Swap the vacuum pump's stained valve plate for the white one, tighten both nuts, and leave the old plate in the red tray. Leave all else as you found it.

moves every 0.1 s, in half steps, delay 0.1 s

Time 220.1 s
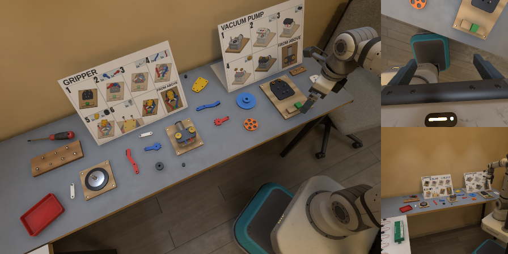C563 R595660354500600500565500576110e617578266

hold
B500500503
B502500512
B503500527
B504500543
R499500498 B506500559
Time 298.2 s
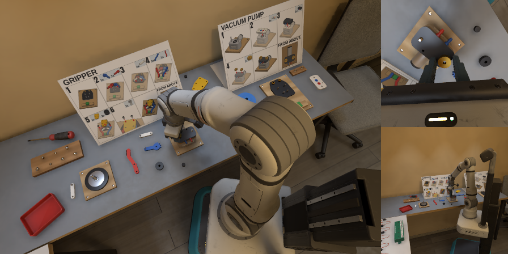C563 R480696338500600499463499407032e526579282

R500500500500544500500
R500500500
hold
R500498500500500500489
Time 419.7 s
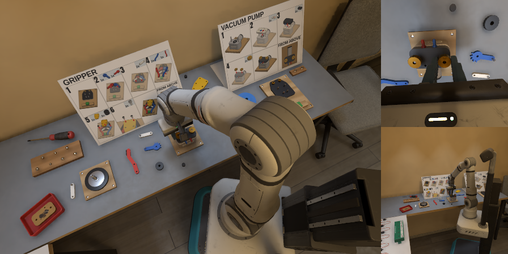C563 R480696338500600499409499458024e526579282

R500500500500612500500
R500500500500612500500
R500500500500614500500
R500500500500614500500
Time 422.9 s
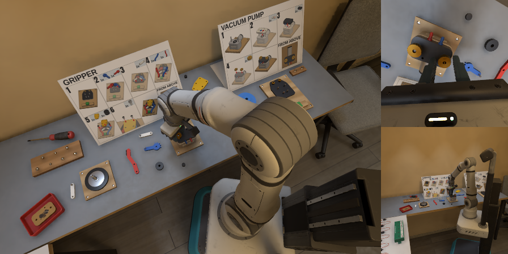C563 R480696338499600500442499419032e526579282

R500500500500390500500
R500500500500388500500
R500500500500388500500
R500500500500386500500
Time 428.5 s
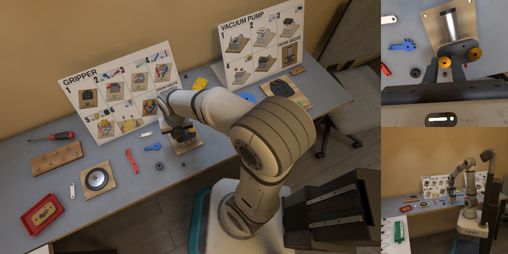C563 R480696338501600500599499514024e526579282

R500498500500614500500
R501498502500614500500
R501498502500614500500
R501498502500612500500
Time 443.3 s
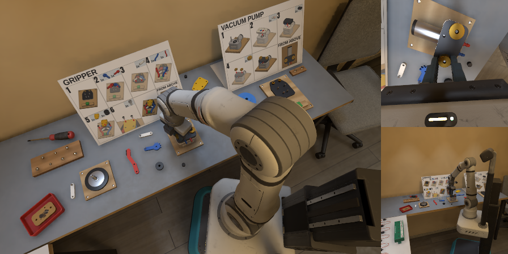C563 R480696338500600500573499432024e526579282

R501500502500530500500
R500500500500522500500
R500500500501520502500
R498500501501520502500
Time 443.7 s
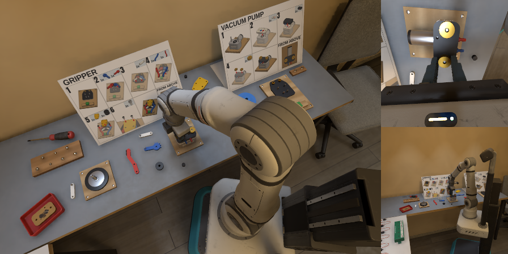C563 R480696338500600499554499416024e526579282

R498500501500518500500
R498500501500512500500
hold
hold
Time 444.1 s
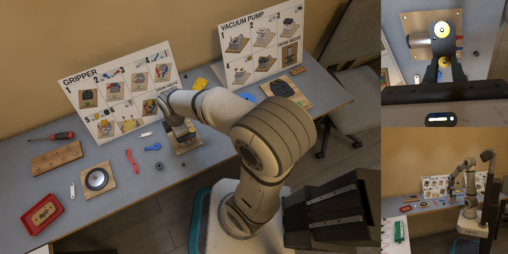C563 R480696338500600499544499410024e526579282

R500500500500518500500
R500500500500538500500
R498500501500548500500
R498498501500546500500
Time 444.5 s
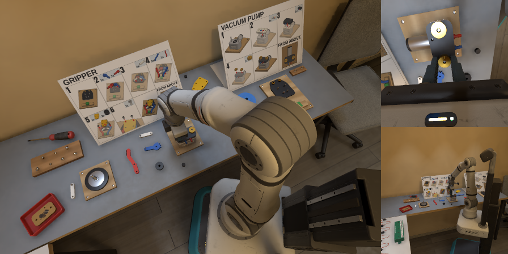C563 R480696338500600499532499405024e526579282

R498498501500530500500
hold
R501500502
hold
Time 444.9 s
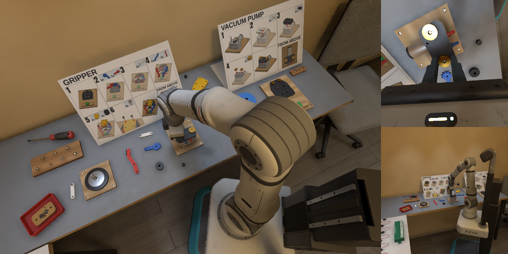C563 R480696338500600499511499401024e526579282

R501500502500502500514
R501500502500502500512
hold
hold
R500496500
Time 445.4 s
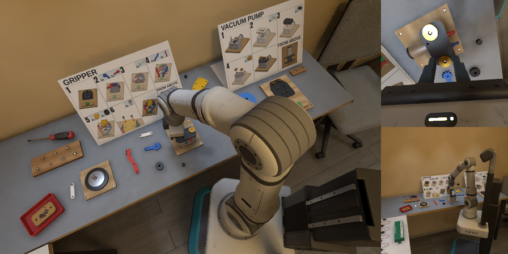C563 R480696338500600499510499401036e526579282

R500482500
R500466500500496500540
R500452497500472500540
R502444496500446500540
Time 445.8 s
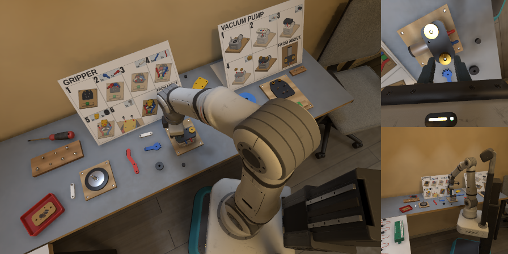C563 R480692338500600499511499401036e527579280

R504440495500428500540
R506442495500418500500
R508444494500414500500
R512446489500414500500
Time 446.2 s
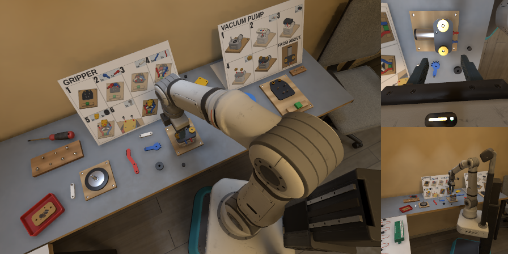C563 R481680338500600499557500418067e533578274

R519452481500416500500
R524460475500424500500
R524476475500448500500
R519490479500472500500
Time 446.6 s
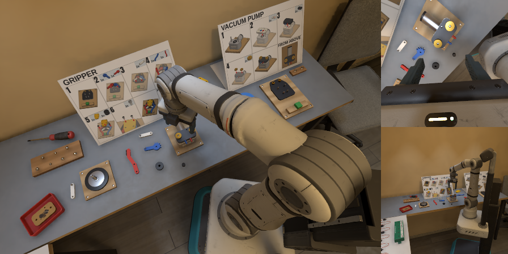C563 R485669334500600500594500465080e539578266

R510498490
R503498498
R500500500
hold
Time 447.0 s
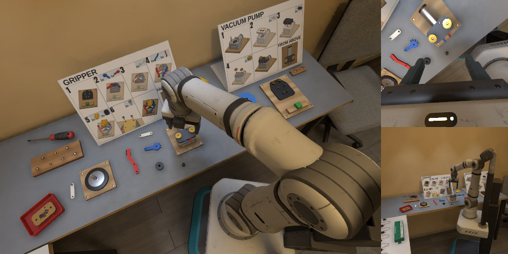C563 R487668331500600500597500477080e541578262

hold
hold
hold
hold
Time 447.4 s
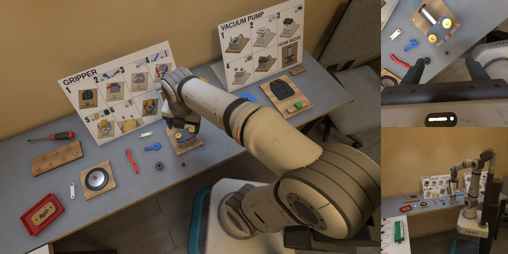C563 R487668331500600500597500476080e541578262

hold
hold
hold
hold
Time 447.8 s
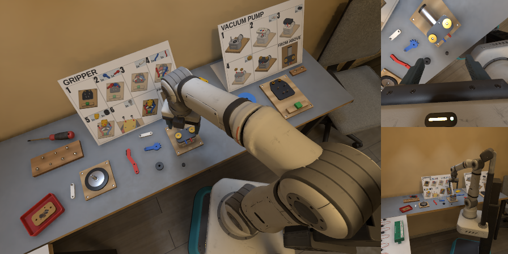C563 R487668331500600500597500476080e541578262

done
